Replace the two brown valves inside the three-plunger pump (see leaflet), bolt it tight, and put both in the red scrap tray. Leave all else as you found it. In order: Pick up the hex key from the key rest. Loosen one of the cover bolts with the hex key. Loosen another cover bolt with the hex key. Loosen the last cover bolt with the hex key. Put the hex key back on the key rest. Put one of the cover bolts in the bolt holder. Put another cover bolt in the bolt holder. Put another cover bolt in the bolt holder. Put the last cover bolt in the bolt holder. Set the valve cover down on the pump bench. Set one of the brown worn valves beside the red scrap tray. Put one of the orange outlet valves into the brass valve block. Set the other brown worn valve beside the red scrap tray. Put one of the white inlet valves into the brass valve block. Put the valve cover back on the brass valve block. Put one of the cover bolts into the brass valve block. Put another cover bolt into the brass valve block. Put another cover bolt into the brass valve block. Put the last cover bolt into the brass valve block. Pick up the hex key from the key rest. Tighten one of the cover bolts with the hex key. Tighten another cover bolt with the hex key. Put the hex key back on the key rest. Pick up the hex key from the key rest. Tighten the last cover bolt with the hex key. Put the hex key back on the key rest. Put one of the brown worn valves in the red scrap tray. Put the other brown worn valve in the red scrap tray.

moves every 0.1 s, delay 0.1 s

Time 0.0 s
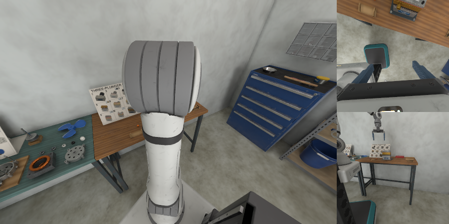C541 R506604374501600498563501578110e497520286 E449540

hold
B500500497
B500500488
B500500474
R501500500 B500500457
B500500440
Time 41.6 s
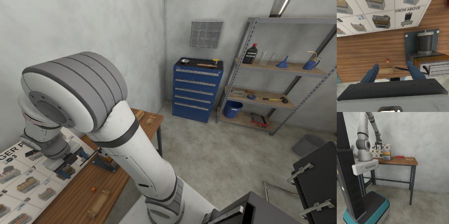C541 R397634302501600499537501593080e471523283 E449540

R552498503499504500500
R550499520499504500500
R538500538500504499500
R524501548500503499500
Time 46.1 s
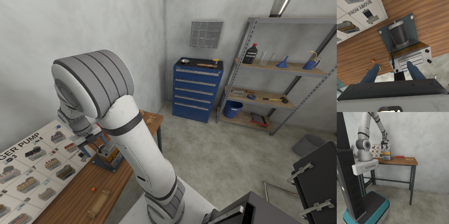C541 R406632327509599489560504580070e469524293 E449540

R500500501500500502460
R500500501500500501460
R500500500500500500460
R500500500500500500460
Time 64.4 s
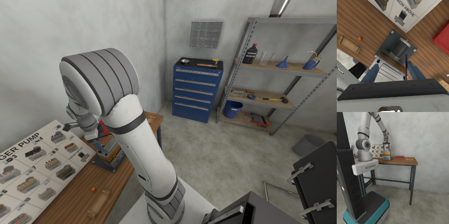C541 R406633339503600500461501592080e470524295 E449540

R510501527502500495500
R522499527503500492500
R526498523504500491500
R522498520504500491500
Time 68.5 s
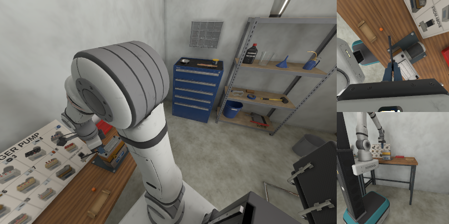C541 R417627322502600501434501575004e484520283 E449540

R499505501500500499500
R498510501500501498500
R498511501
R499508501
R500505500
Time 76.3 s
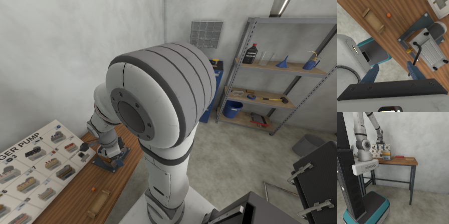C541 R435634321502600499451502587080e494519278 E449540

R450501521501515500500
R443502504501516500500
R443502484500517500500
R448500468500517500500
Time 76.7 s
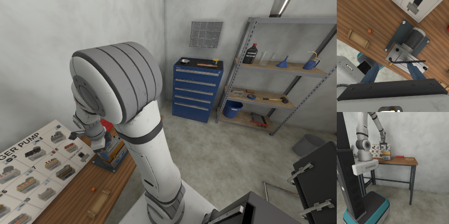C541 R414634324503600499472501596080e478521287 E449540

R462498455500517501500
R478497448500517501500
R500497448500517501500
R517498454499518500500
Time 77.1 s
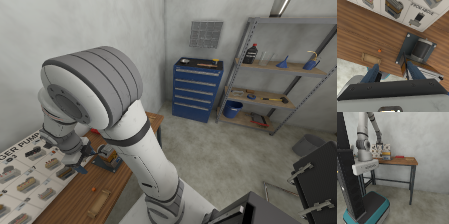C541 R404633305502600500495500600080e476521283 E449540

R532499468499518500500
R540499483499518501500
R544499503500518501500
R544500520500519500500
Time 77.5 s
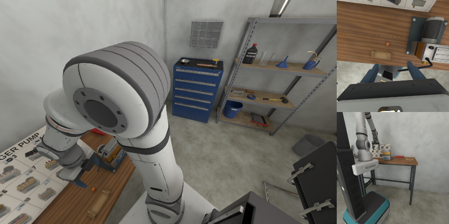C541 R418633297501600499520501598080e490519279 E449540

R532501539499519499500
R518502551499519499500
R498502557500518499500
R482501556501518499500
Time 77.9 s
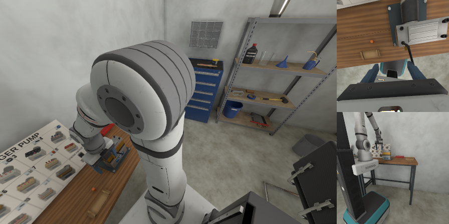C541 R426634315501600497545502589080e490519280 E449540

R464500549501519500500
R451500538501519500500
R446501520501519500500
R448502505501519500500
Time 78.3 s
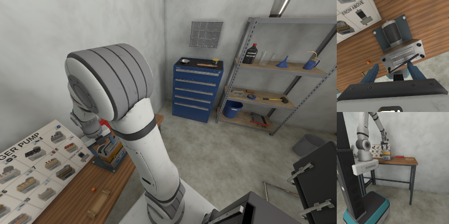C541 R409634330501600498567501574080e474523291 E449540

R458501494501519500500
R470500491500517501500
R484500493500511501500
hold
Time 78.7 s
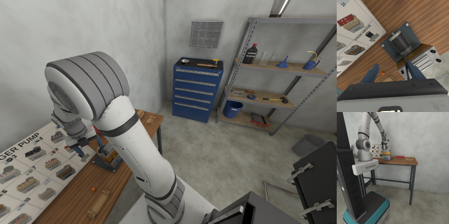C541 R396634328500600498582501557080e465525293 E449540

hold
hold
R494499497500507500500
R488499493500515500500
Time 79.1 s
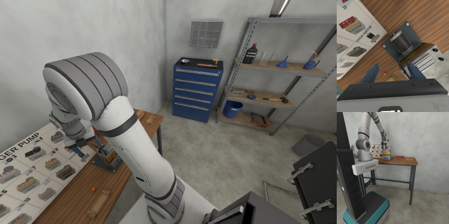C541 R395634328500600498584501554080e464526293 E449540

R485499485500519500500
R488500477500518500500
R495498468500518500500
R505497463500518500500
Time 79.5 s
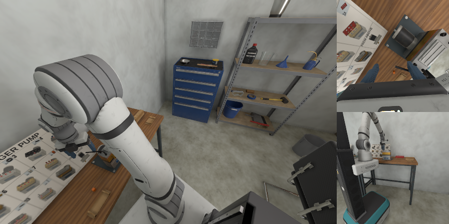C541 R390634320500600498595501531080e463526290 E449540

R521497464500518501500
R536498470500518501500
R549499485499518500500
R555500501499518500500
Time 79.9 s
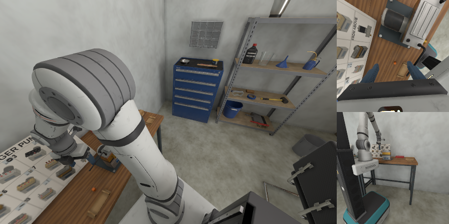C541 R403633308499600499600502506080e475522284 E449540

R552500524499517500500
R544499541500517500500
R527500555500517499500
R510501560500516499500
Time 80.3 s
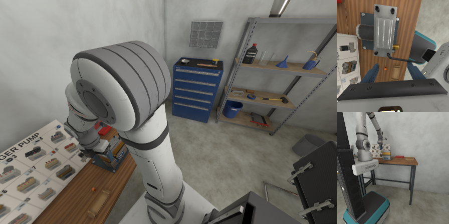C541 R420633322497600498598502482080e485520284 E449540

R490501559500516499500
R473500553501515499500
R457500538501515499500
R449501522501515500500
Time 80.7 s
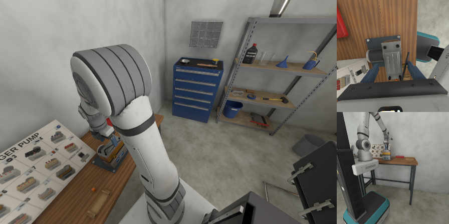C541 R409633343498600498591501458080e473524295 E449540

R448501500501515500500
R454501483501514500500
R467499465500513500500
R483499455500513501500
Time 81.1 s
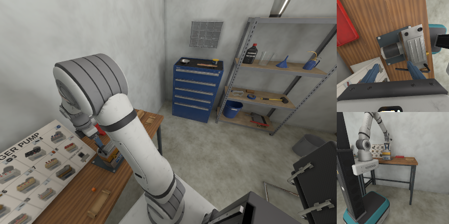C541 R394634338499600499582501443080e462527297 E449540

R505498451500513501500
R523499453500513501500
R540499464500512501500
R552499477499511500500
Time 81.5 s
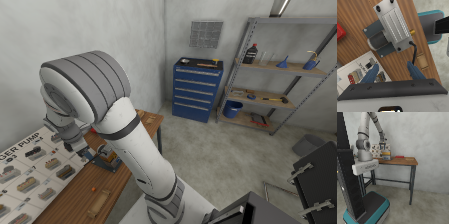C541 R401633320498600500571502429080e471523288 E449540

R558499497499511500500
R557500516499511500500
R547501534500510499500
R534501547500509499500
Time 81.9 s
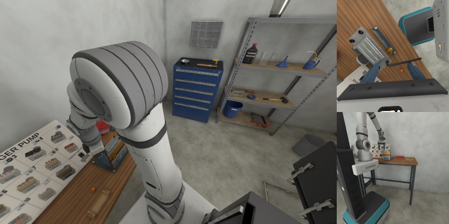C541 R423633324497600500559502419080e485520284 E449540

R515500556500508499500
R498499558500508499500
R476499552501508499500
R458500540501507499500
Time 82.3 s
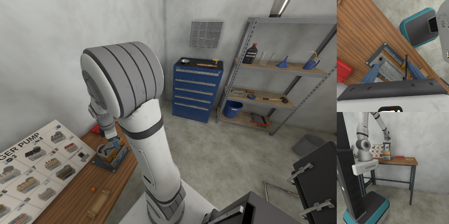C541 R424633345498600500549501413080e479522293 E449540

R447501520501506500500
R444502501500505500500
R451500480500504500500
R461499465500504501500
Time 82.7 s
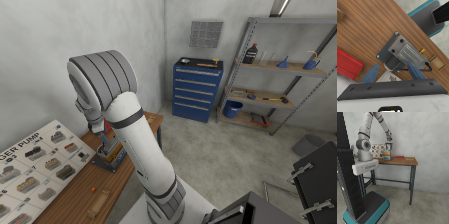C541 R403633347499600500543500410080e466527300 E449540

R477499457501503501500
R490500458500503501500
R499500468
R503498480
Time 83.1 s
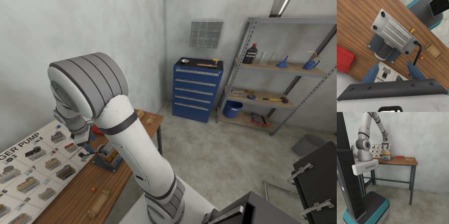C541 R397633331498600501539501408080e465526294 E449540

R503491492500501500500
R501483499
R505480497500500500500
R511482491
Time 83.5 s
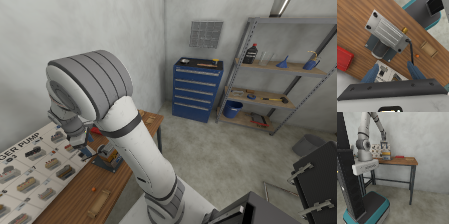C541 R398628329498600501538502408080e469524291 E449540

R518488483
R521494480
R520499481
R515500485
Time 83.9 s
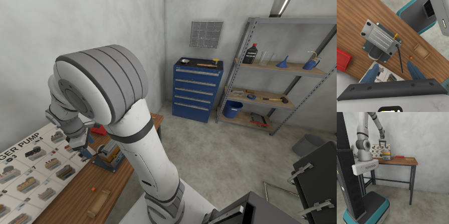C541 R406625322498600501538502408080e478521286 E449540

R509500491
hold
R500500500
hold
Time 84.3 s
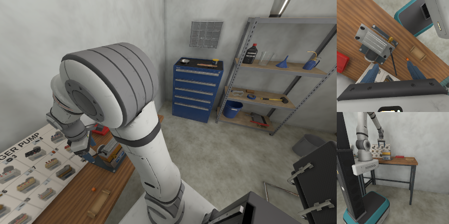C541 R408625320498600501539502408080e480521284 E449540

hold
R501501501491500495460
R501502502483499490460
R500503504476499485460
